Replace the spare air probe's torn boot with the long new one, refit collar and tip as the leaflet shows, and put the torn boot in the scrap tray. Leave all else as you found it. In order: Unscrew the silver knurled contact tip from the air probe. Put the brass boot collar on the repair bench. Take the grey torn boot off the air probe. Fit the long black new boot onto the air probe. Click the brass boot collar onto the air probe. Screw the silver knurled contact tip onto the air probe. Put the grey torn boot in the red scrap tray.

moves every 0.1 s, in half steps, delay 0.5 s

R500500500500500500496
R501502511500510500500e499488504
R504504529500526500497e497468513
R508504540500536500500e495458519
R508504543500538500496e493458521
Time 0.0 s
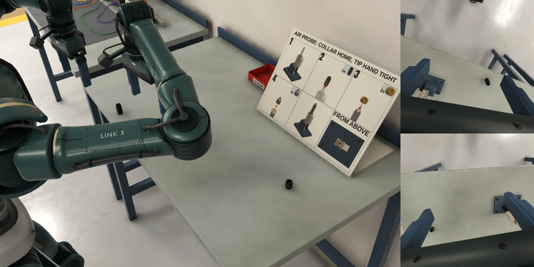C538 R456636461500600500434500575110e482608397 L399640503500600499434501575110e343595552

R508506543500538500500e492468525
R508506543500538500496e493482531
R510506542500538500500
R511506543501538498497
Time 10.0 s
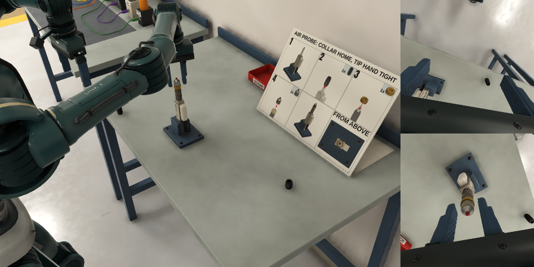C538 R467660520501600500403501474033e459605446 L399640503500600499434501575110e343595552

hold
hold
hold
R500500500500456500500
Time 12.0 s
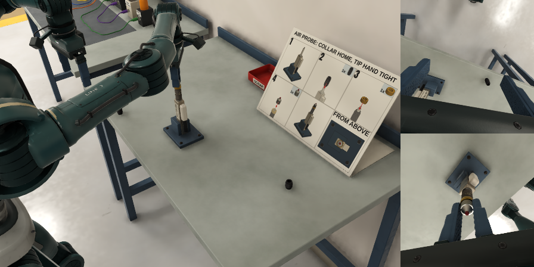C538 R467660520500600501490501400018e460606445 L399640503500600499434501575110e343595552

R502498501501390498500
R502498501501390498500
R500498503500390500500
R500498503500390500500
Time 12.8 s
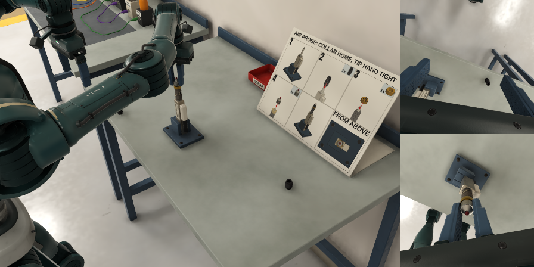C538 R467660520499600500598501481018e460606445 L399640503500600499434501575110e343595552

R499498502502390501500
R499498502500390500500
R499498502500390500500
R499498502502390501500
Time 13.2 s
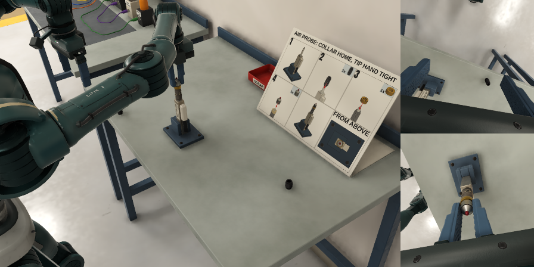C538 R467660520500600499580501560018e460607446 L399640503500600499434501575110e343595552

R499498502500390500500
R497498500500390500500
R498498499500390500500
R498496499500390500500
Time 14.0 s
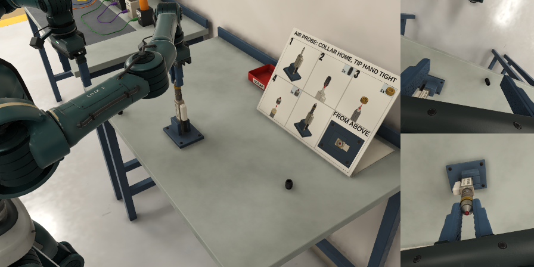C538 R467660520500600500433501575018e460607446 L399640503500600499434501575110e343595552

hold
R498498499
R498500499500500500515
R498500499500500500512
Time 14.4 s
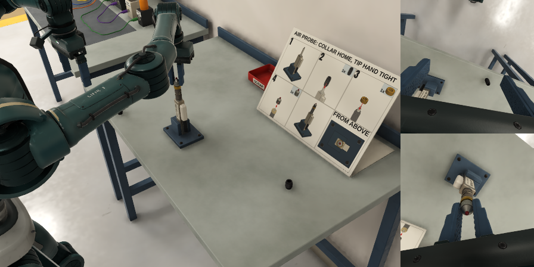C538 R467660520501600500403501524018e460607446 L399640503500600499434501575110e343595552

hold
hold
R502500501499508502500
R501500498500546500500
R500500500500586500500
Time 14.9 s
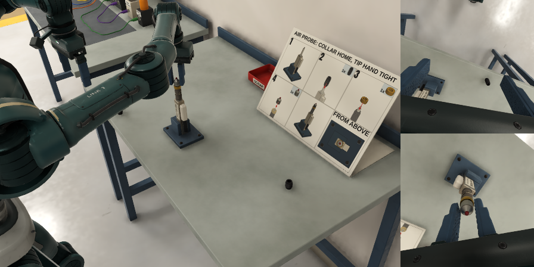C538 R467659520501600500403501524028e460607446 L399640503500600499434501575110e343595552

R500500500500604500500
R500500500500608500500
R500500500500610500500
R500500500500610500500
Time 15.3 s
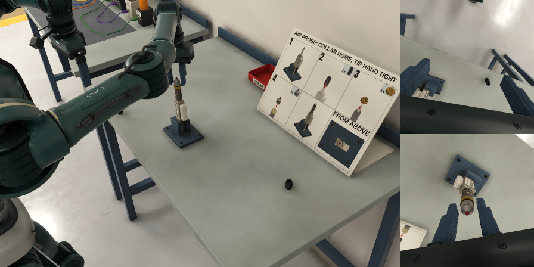C538 R467659520500600500405500531030e460607446 L399640503500600499434501575110e343595552

R500500500500608500500
R500500500500608500500
R500500500500608500500
R500500500500610500500
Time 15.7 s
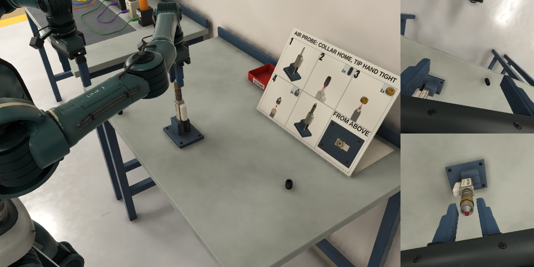C538 R467659520500600500454501589030e460607446 L399640503500600499434501575110e343595552

R500500500500610500500
R500500500500608500500
R500500500500608500500
R500500500500610500500
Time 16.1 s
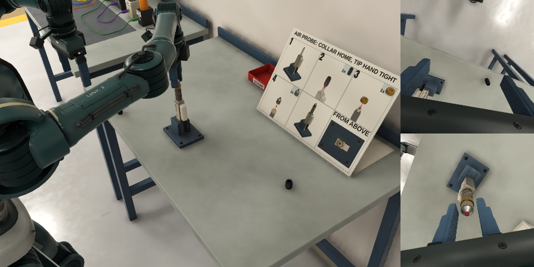C538 R467660520500600499534501594030e460607446 L399640503500600499434501575110e343595552

R500500500500610500500e500492500
R500500500500608500500
R500500500500608500500
R500500500500608500500
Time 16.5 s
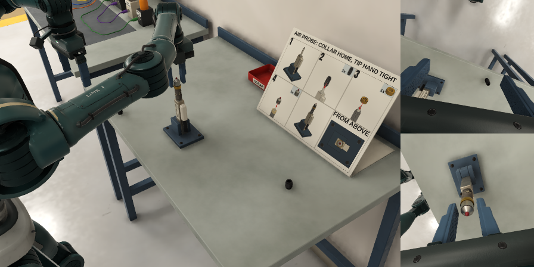C538 R467660521499600500592501539030e460607446 L399640503500600499434501575110e343595552

R500500500500608500500
R500500500500610500500
R500500500498610499500
R500500500498608499500
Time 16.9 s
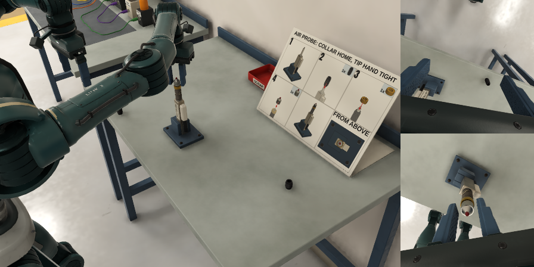C538 R467660521499600500591501458030e460606446 L399640503500600499434501575110e343595552

R500500500500608500500
R500498500500608500500
R500498500500610500500
R500500500500610500500
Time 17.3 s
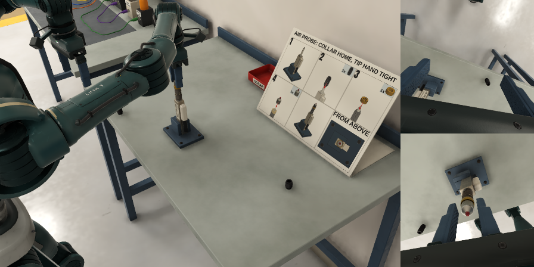C538 R467660520500600501531501405030e460605445 L399640503500600499434501575110e343595552

R500502500500608500500
R500500500500600500500
R500500500500564500500
hold
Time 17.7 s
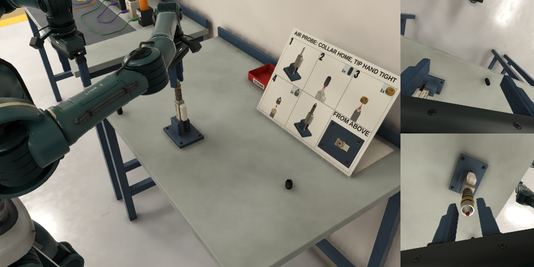C538 R467659520500600500451500413030e460605446 L399640503500600499434501575110e343595552

hold
hold
hold
R498500499500500500470
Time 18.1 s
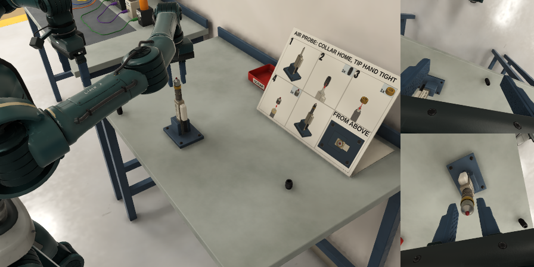C538 R467659520501600500405501470030e459604446 L399640503500600499434501575110e343595552

hold
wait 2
R500500500500492500500
R500500500500454500500
R500500500500414500500
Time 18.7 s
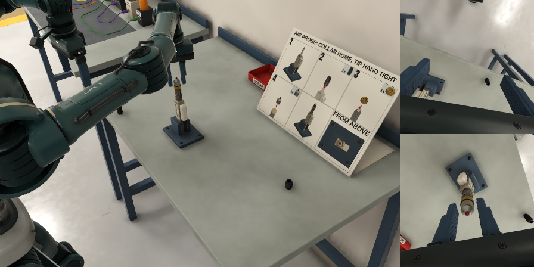C538 R467660520501600500403500474027e459604446 L399640503500600499434501575110e343595552

R500500500500396500500
R500500500500392500500
R498500499500390500500
R498500499500390500500
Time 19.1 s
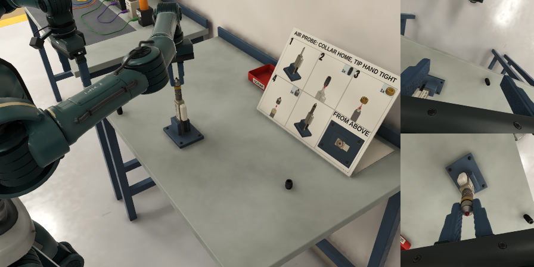C538 R467660520501600500404501472018e460604446 L399640503500600499434501575110e343595552

R498500499499392502500
R498498499500392500500
R500498500500390500500
R500498500500390500500
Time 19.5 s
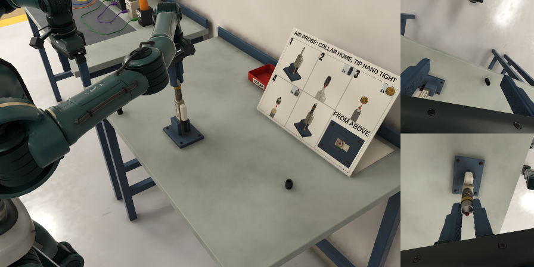C538 R467660520500600500447501415018e460605445 L399640503500600499434501575110e343595552

R500498500500392500500
R500498500500392500500
R500498500500390500500
R500498500500390500500
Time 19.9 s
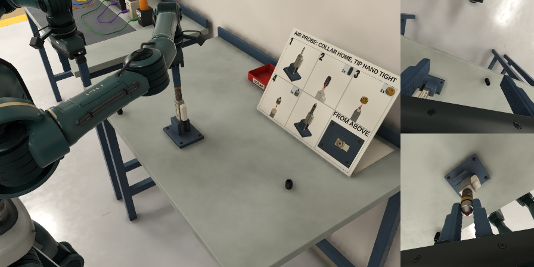C538 R467659520500600501526501403018e460605445 L399640503500600499434501575110e343595552

R500498500500392500500
R500498500500392500500
R500498500500390500500
R500498500500390500500
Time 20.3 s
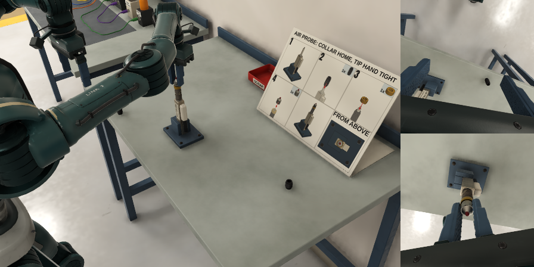C538 R467659521499600500589501454018e460606445 L399640503500600499434501575110e343595552

R500496500500392500500
R500496500500392500500
R500496500500390500500
R500496500500390500500
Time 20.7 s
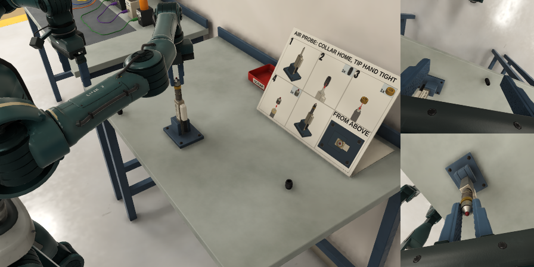C538 R467659521499600500594501534018e460606446 L399640503500600499434501575110e343595552

R500496500500392500500
R500496500500392500500
R500496500500390500500
R500496500500390500500
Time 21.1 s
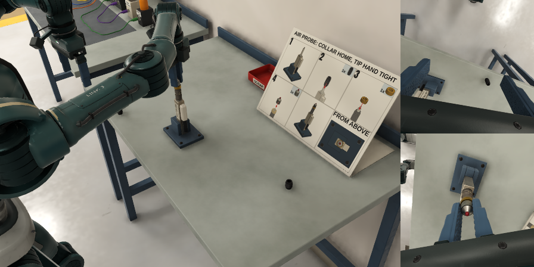C538 R467659520500600499539501592018e460607446 L399640503500600499434501575110e343595552

R500496500500392500500
R500496500500400500500
R500496500500436500500
hold
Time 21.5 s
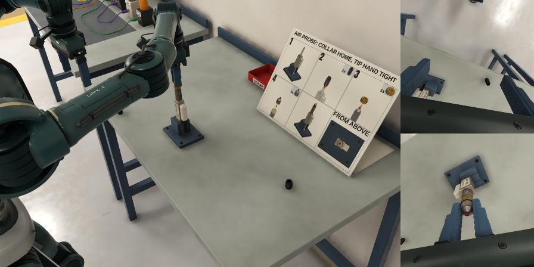C538 R467659520500600500459501591018e460607446 L399640503500600499434501575110e343595552

hold
R500496500500500500500
hold
hold
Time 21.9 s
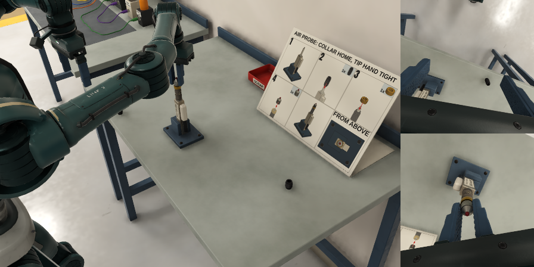C538 R467659520500600500406501534018e460607445 L399640503500600499434501575110e343595552

R500498500
R500500500500500500515
R500500500500500500512
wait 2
R500502500500508500500
R500502500500546500500
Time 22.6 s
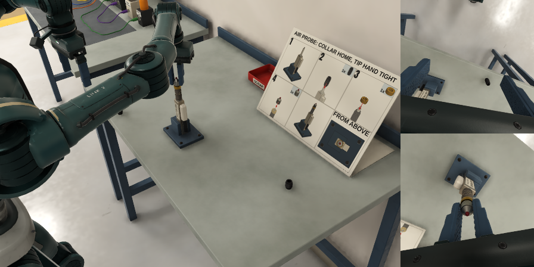C538 R467659520500600500403500524018e460607446 L399640503500600499434501575110e343595552

R500500500500586500500
R500500500500604500500
R500500500500608500500
R500500500500610500500
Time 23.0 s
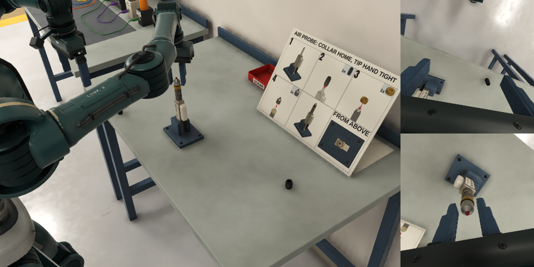C538 R467659520500600500403501524030e460607446 L399640503500600499434501575110e343595552

R500500500500610500500
R500500500500608500500
R500500500500608500500
R498500499500610500500
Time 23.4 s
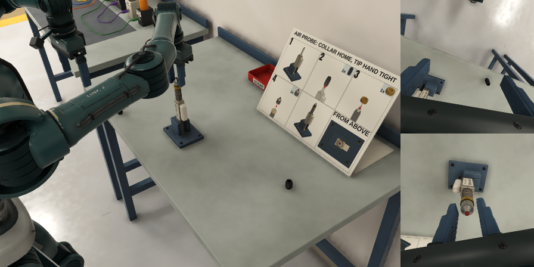C538 R467659520500600500429501571030e460607446 L399640503500600499434501575110e343595552

R498500499500610500500
R500500500500608500500
R500500500500608500500
R500500500500608500500
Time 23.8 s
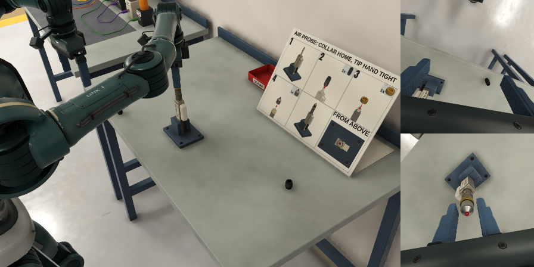C538 R467659520500600499504501600030e460607446 L399640503500600499434501575110e343595552

R500500500500610500500
R500500500501610498500
R500500500501608498500
R500500500500608500500
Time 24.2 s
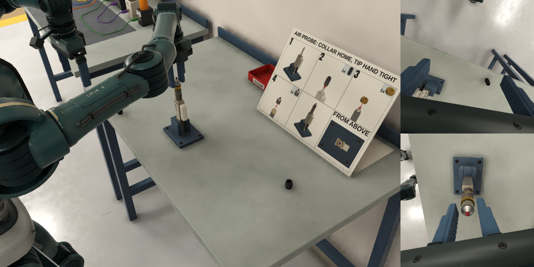C538 R467659520500600499576501565030e460607446 L399640503500600499434501575110e343595552

R500500500500610500500
R500500500500610500500e499490502
R500500500500608500500
R500498500500608500500
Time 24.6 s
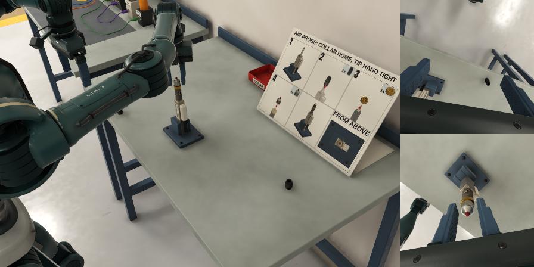C538 R467659521500600500599500488030e460606445 L399640503500600499434501575110e343595552

R500500500500608500500
R500500500500608500500
R500500500500610500500
R500500500500610500500
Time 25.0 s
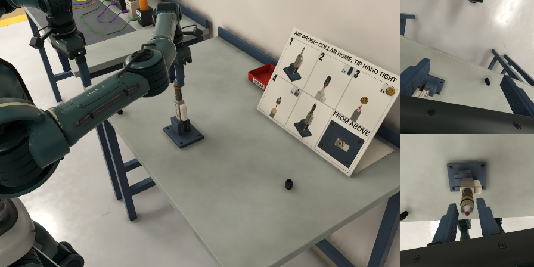C538 R467660520500600500558500419030e460605445 L399640503500600499434501575110e343595552

R500500500500608500500
R500500500500608500500
R500500500500602500500
R500500500500564500500
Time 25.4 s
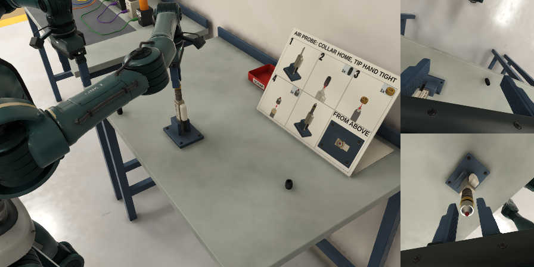C538 R467659520500600500480500402030e460605445 L399640503500600499434501575110e343595552

hold
hold
R500500500502500501470
hold
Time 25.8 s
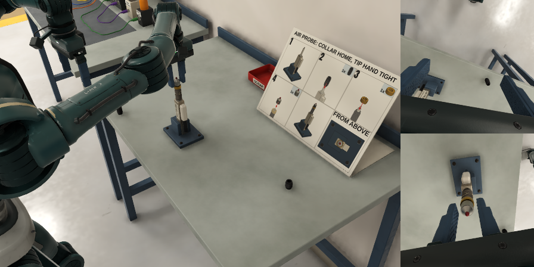C538 R467659520501600500415501448030e460604445 L399640503500600499434501575110e343595552

hold
hold
R500500500498492499500
R500500500500454500500
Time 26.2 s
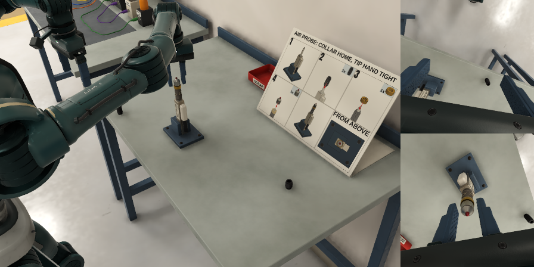C538 R467659520501600500403501474030e459604446 L399640503500600499434501575110e343595552

R500500500500414500500
R500500500500394500500
R500500500500390500500
R500500500500392500500
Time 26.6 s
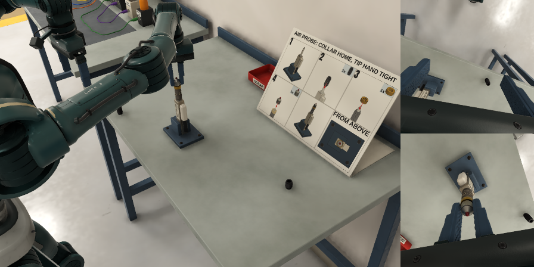C538 R467659520500600501403500474018e460604445 L399640503500600499434501575110e343595552

R500498500500392500500
R500498500500390500500
R500498500500390500500
R500498500500392500500
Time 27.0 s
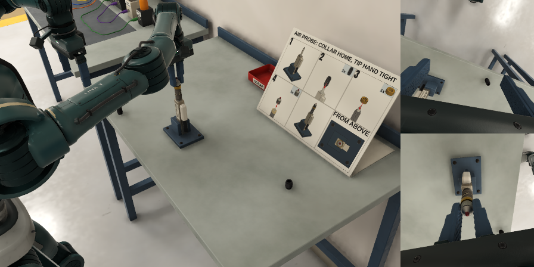C538 R467659520500600501431500428018e460604445 L399640503500600499434501575110e343595552

R498498499500392500500
R498498499500390500500
R500498500500390500500
R500498500500392500500
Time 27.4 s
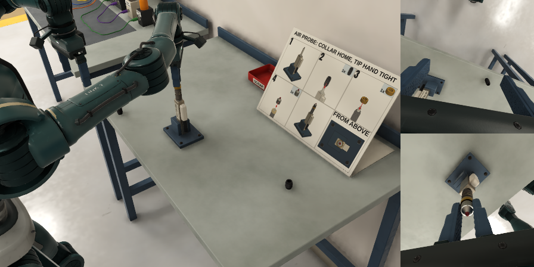C538 R467659520500600500506500400018e460605446 L399640503500600499434501575110e343595552

R500498500500392500500
R500498500500390500500
R500498500500390500500
R500498500500392500500
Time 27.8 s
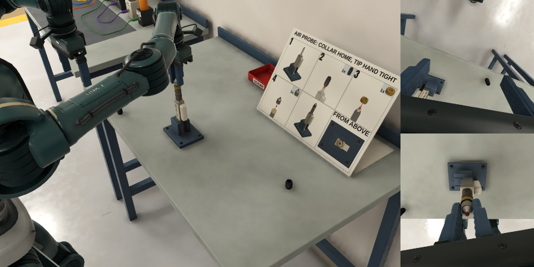C538 R467659521499600500577500437018e460605446 L399640503500600499434501575110e343595552

R500498500500392500500
R500498500500390500500
R500496500500390500500
R500496500500392500500
